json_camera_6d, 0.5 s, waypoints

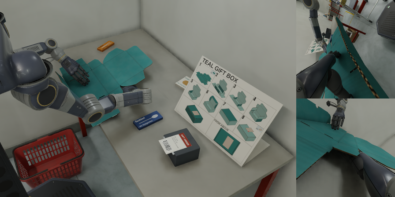R -116 14 1517, -17 53 83, -48 -78 40, 28, tips 55 104 74, 26 140 101, 4 153 102, -17 145 97, -40 123 85. L -384 -113 1604, 43 48 77, -57 -52 64, 96, tips 13 37 106, 19 -131 105, 4 -131 108, -12 -131 104, -30 -124 85. Base. Camera 1774, 0 -75 -66
{"right": {"position": [-0.116, 0.014, 1.517], "rotation": [-0.862, 0.334, -0.382, -0.479, -0.782, 0.398], "gripper": 0.028, "thumb": [0.055, 0.104, 0.074], "index": [0.026, 0.140, 0.101], "middle": [0.004, 0.153, 0.102], "ring": [-0.017, 0.145, 0.097], "little": [-0.040, 0.123, 0.085]}, "left": {"position": [-0.384, -0.113, 1.604], "rotation": [-0.701, 0.711, -0.052, -0.572, -0.518, 0.636], "gripper": 0.096, "thumb": [0.013, 0.037, 0.106], "index": [0.019, -0.131, 0.105], "middle": [0.004, -0.131, 0.108], "ring": [-0.012, -0.131, 0.104], "little": [-0.030, -0.124, 0.085]}, "base": [0.000, 0.000, 0.000]}

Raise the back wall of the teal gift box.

{"right": {"position": [-0.116, 0.013, 1.517], "rotation": [-0.862, 0.334, -0.381, -0.480, -0.782, 0.398], "gripper": 0.028, "thumb": [0.057, 0.104, 0.074], "index": [0.026, 0.144, 0.096], "middle": [0.004, 0.153, 0.102], "ring": [-0.018, 0.145, 0.097], "little": [-0.040, 0.123, 0.085]}, "left": {"position": [-0.383, -0.105, 1.612], "rotation": [-0.703, 0.709, -0.055, -0.573, -0.519, 0.634], "gripper": 0.096, "thumb": [0.017, 0.036, 0.106], "index": [0.023, -0.127, 0.109], "middle": [0.004, -0.131, 0.108], "ring": [-0.012, -0.131, 0.104], "little": [-0.030, -0.125, 0.084]}, "base": [0.000, 0.000, 0.000]}
